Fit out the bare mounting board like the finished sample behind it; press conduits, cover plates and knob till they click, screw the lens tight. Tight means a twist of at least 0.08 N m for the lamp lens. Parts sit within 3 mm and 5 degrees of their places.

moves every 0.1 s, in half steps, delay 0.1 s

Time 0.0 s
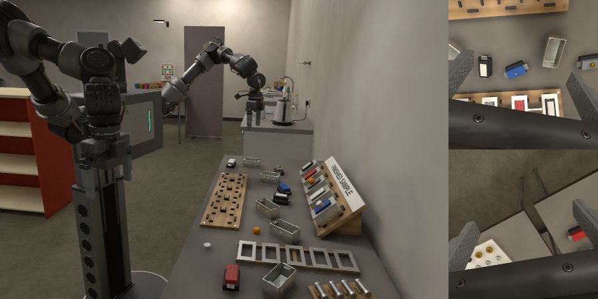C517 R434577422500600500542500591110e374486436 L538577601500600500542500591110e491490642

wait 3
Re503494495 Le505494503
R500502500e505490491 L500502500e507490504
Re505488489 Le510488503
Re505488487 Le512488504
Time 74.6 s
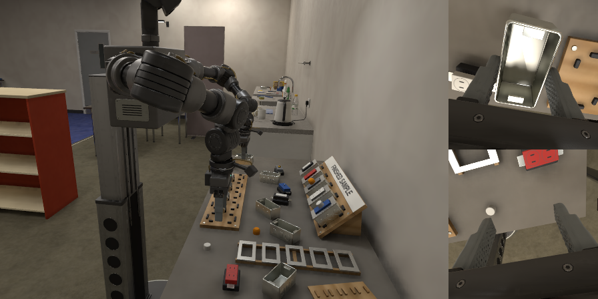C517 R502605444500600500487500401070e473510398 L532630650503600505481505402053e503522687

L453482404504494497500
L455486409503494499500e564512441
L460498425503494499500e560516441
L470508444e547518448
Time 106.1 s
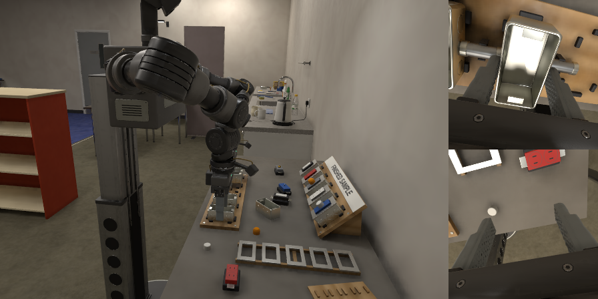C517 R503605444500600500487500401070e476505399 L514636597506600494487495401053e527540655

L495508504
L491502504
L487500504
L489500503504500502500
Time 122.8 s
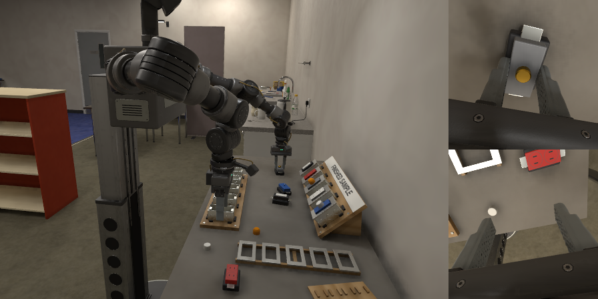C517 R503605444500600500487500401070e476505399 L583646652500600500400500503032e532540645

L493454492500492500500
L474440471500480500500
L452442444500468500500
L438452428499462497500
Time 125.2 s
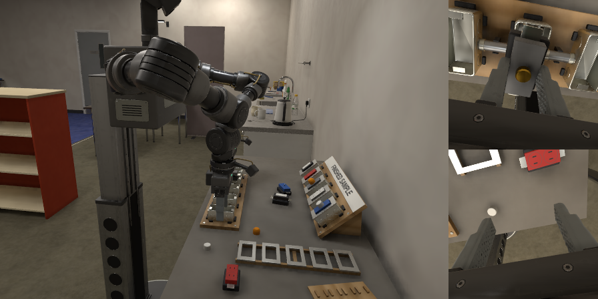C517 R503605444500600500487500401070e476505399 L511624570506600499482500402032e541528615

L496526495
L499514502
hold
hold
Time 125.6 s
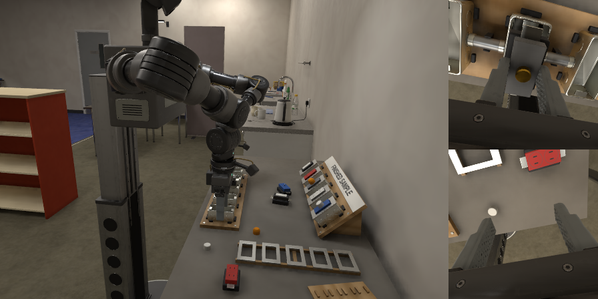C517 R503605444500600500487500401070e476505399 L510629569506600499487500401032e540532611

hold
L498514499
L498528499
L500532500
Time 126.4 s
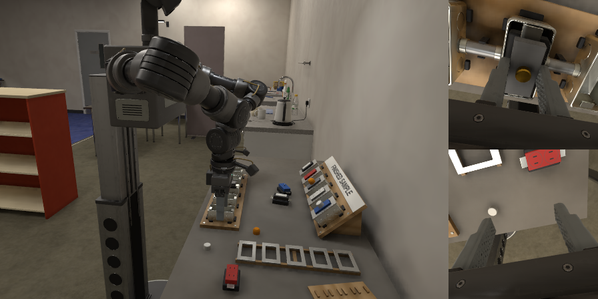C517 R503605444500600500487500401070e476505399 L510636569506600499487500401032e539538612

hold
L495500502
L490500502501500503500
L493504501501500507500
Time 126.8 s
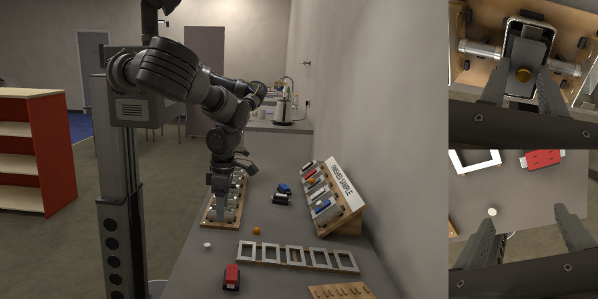C517 R503605444500600500487500401070e476505399 L510636569506600499487500401032e539538613

L498508499503500513500
L500508500502500510500
L502506501500500504500
L500504500
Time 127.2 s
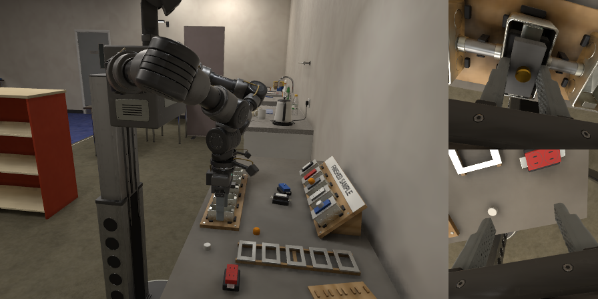C517 R503605444500600500487500401070e476505399 L510637569500600501487501401032e539539614

hold
hold
L500502500500500500514
L500502500500500500513
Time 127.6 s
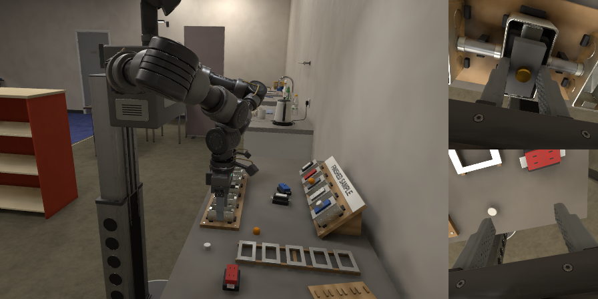C517 R503605444500600500487500401070e476505399 L510637569500600500487500401032e539539614

hold
hold
hold
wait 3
L504476500
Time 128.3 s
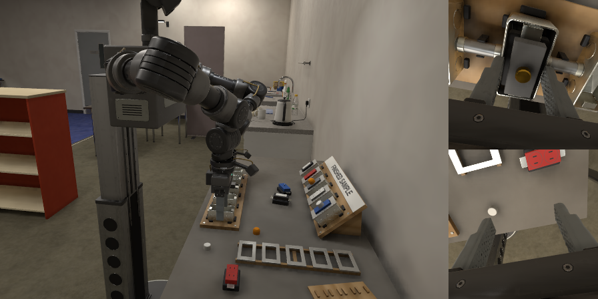C517 R503605444500600500487500401070e476505399 L510637569500600500487500401045e539539614

L514456498500502500506
L547456493500504500500
L581472488500508500500e509458514
L602488485500508500500e507464508
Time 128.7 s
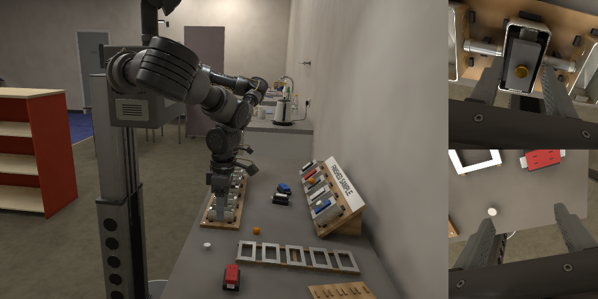C517 R503605444500600500487500401070e476505399 L513631568500600500485500401046e540533615

L608502486500508500500e504476500
L609510484500508500500
L609512484500510500500
L607514485500510500500
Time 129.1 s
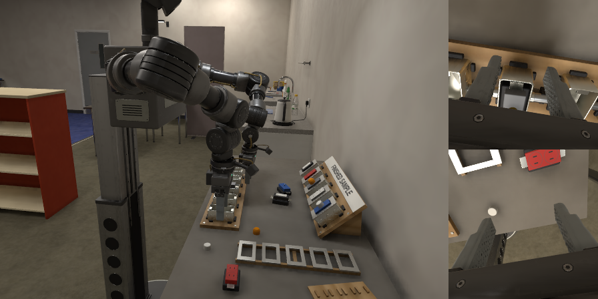C517 R503605444500600500487500401070e476505399 L535630565500600500480500402051e541528615

L607516485498508499500
L602518485498508499500
L595518486501508498500
L579520487501508498500
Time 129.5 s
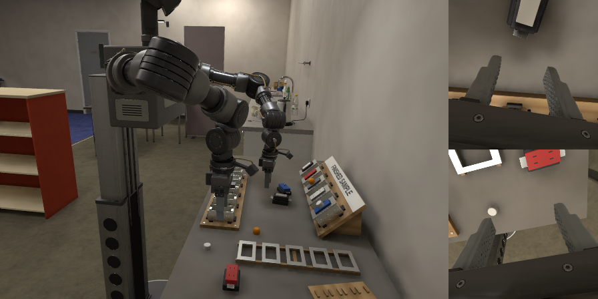C517 R503605444500600500487500401070e476505399 L556634562499600500474500404051e541529609

L557522489
L532524494499502497500
L514522498499502497500
L504514502
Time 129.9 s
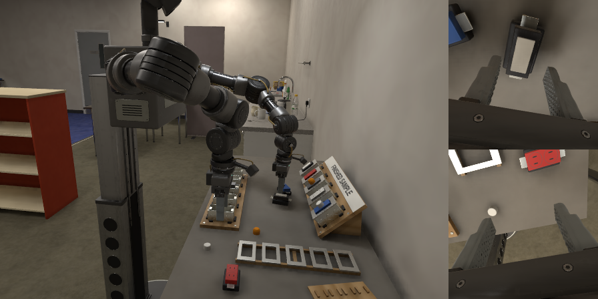C517 R503605444500600500487500401070e476505399 L569638559499600500470500405051e540533600

hold
hold
hold
L500512500
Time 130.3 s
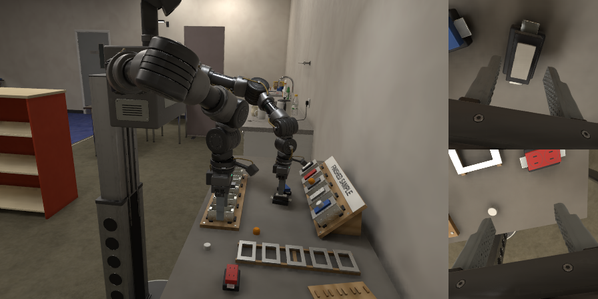C517 R503605444500600500487500401070e476505399 L569640559500600500469500405051e539534599

L500524500
L499532502
L501526503
L499520502
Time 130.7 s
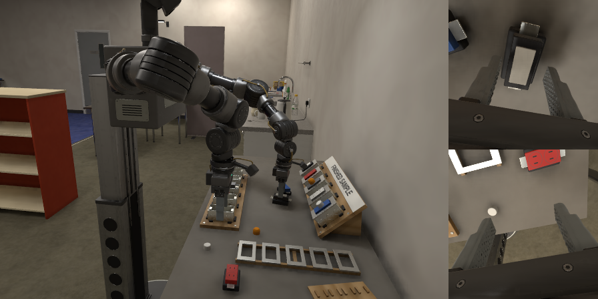C517 R503605444500600500487500401070e476505399 L569644559500600500469500405051e539537598

L500510500
hold
hold
L500500500500500500470
hold
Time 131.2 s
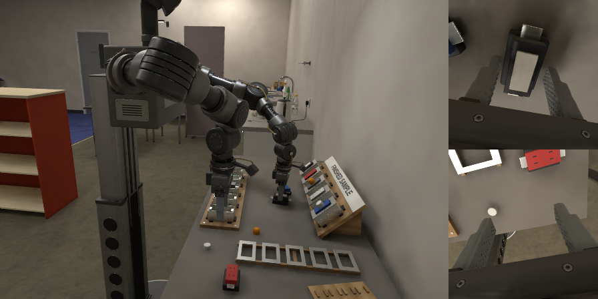C517 R503605444500600500487500401070e476505399 L569646559500600500469500405051e538539597

hold
hold
hold
hold
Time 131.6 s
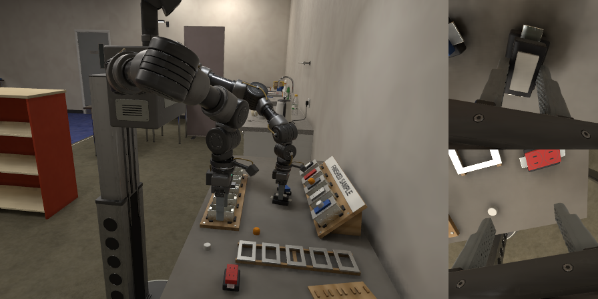C517 R503605444500600500487500401070e476505399 L569646559500600500469500405032e538539597

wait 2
L498474504
L493450510
L475436535500496500500e519442568
L451440560500494500500e515442598
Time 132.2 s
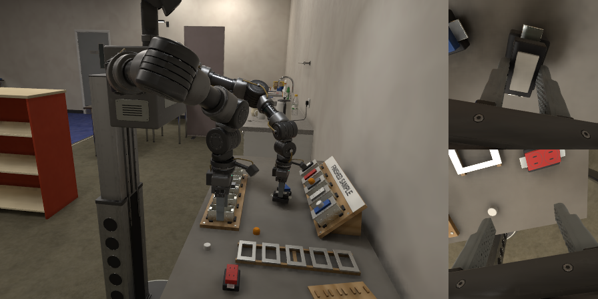C517 R503605444500600500487500401070e476505399 L569642560501600500469500405032e539535600

L436450577498494499500e507450614
L427462584498494499500
L425472589500492500500
L426474588500492500500
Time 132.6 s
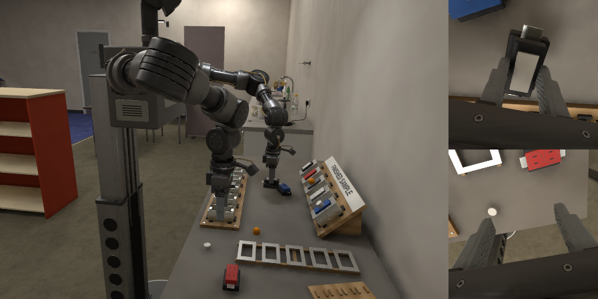C517 R503605444500600500487500401070e476505399 L558632574502600499473500404032e541525621

L423476589500494500500
L423478589501494498500
L425480589501494498500
L426480588500492500500e460484590
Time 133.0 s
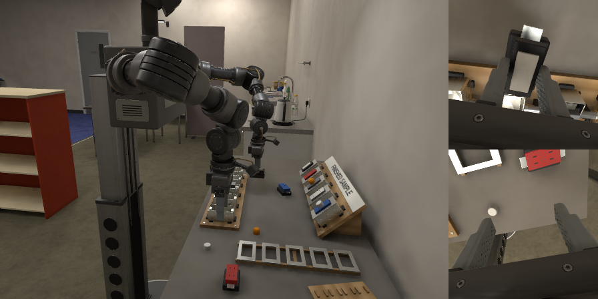C517 R503605444500600501487501401070e476505399 L543627592503600499478500402032e537522642

L425480585500492500500e456482590
L426480583500494500500e448488588
L428488582499494497500e432510593
L433500578499494497500e427518593
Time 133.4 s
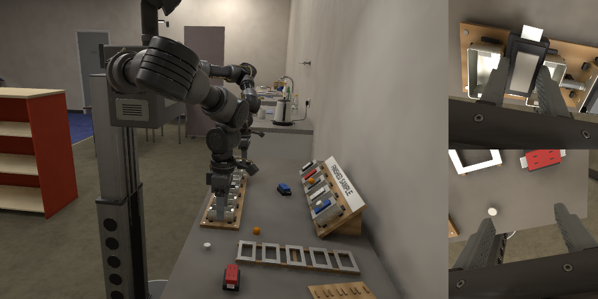C517 R503604444500600500487500401070e476505399 L528622609505600499483500401032e528519661

L446516562500494500500e438526567
L462530543500496500500e456526542
L482534522e477522518
L495528506
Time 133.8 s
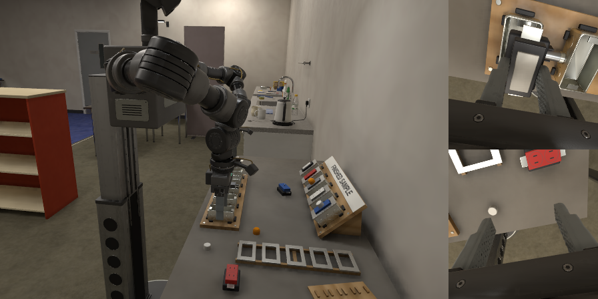C517 R503604445500600500487500401070e476505399 L517625623506600499487500401032e516523676

L501516498
hold
hold
hold
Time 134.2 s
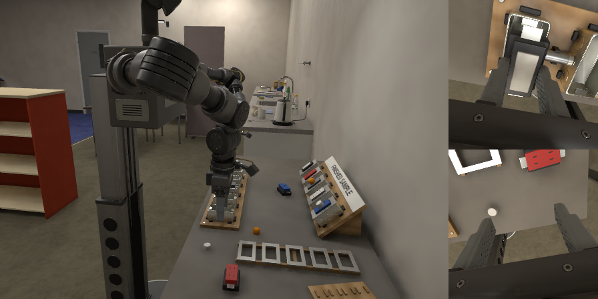C517 R503605444500600500487500401070e476505399 L517629623506600499487500401032e515526676

L502512501
L506526501
L506532501
L506526501
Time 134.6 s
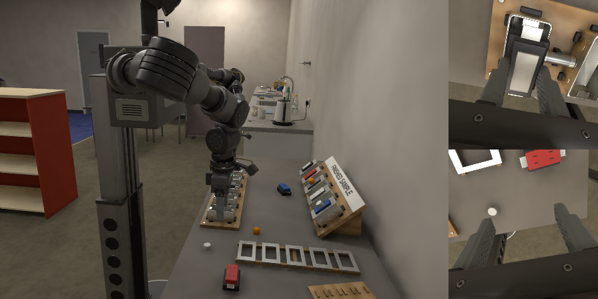C517 R503605444500600500487500401070e476505399 L517632624506600499487500401032e515527676

L504518500
L502512501
L500506500
L497502501
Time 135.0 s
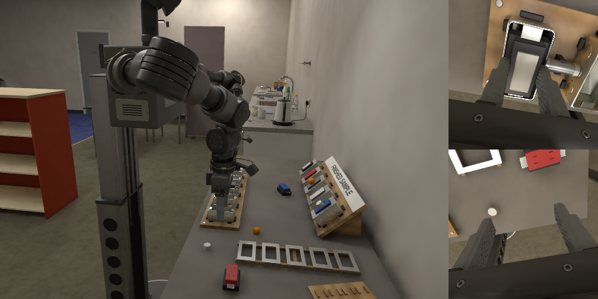C517 R503605444500600500487500401070e476505399 L518636624506600499487500401032e515530675

L495500502
L490500502
L493504501501500507500
L497508501503500513500
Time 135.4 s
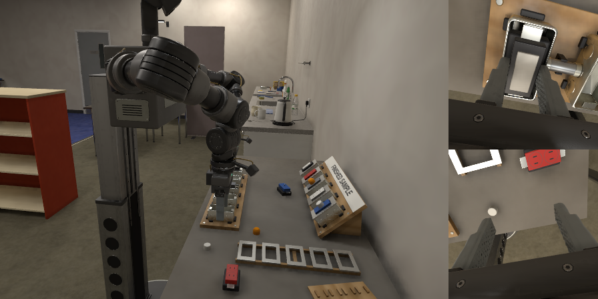C517 R503605444500600500487500401070e476505399 L517636624506600499487500401032e514530675

L502508501501500512500
L504504500
L503504499500500500500
hold
